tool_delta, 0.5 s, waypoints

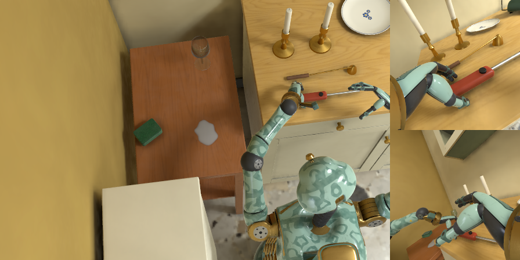R 403 1487 710, -96 17 -24, -29 -37 88, 81, tips 13 -10 103, 18 89 104, 3 90 105. L 249 1619 801, 40 92 7, 10 3 -99, 55, tips 13 -5 105, 18 -73 106, 4 -73 105. Camera 2499, -8 92 39, 100 8 0

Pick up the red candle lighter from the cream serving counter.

R500500500t500500500 L500500503500500500457t500480500i500517500m500517500
